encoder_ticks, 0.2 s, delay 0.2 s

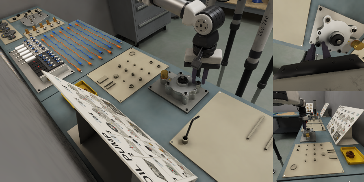R joints 33 101 -93 134 -84 81 57, 526 192 65, 0 0 -100, 68 -73 0, 22. Torso joints 586. Base. Camera 923 521 527, -28 -65 -71, -85 51 -13
2425,3193,990,3577,1087,2964,2701,22,586,0,0,2048

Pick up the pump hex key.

2425,3193,990,3577,1087,2964,2701,24,586,0,0,2048
